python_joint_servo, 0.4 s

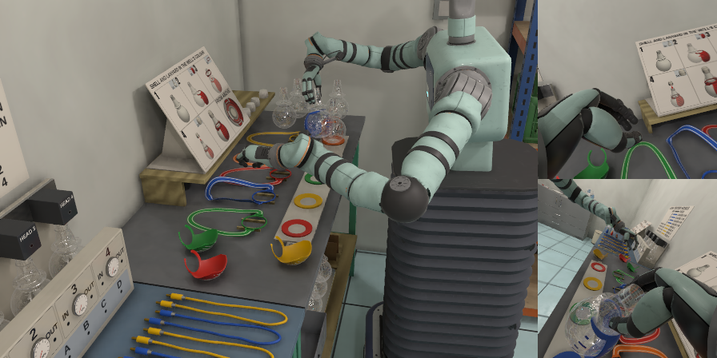R joints 33 64 -14 108 136 -85 2, 420 -216 1023, -21 33 -92, 46 86 21, 28, tips 12 18 104, 20 59 105, 5 57 105. L joints 34 65 -36 115 34 -37 94, 550 195 992, 38 -58 -72, -92 -12 -38, 10, tips 13 -28 104, 20 -51 105, 5 -51 105. Torso joints 267. Base. Camera 270 1400 1596, 17 -87 -47, -98 -17 -5
right.servo_j([0.569, 1.117, -0.250, 1.892, 2.366, -1.492, 0.030])
right.gripper.move(0.028)
right.move_thumb(0.012, 0.018, 0.104)
right.move_index(0.020, 0.059, 0.105)
right.move_middle(0.005, 0.057, 0.105)
left.servo_j([0.593, 1.126, -0.626, 2.006, 0.595, -0.642, 1.646])
left.gripper.move(0.010)
left.move_thumb(0.013, -0.028, 0.104)
left.move_index(0.020, -0.051, 0.105)
left.move_middle(0.005, -0.051, 0.105)
torso.move(0.267)
base.move(0.000, 0.000, 0.000)

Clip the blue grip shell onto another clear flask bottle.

right.servo_j([0.491, 1.143, -0.273, 2.076, 2.154, -1.553, -0.117])
right.gripper.move(0.013)
right.move_thumb(0.015, 0.042, 0.096)
right.move_index(0.018, 0.045, 0.101)
right.move_middle(0.005, 0.047, 0.100)
left.servo_j([0.586, 1.185, -0.715, 1.827, 0.458, -0.567, 1.409])
left.move_thumb(0.012, -0.028, 0.104)
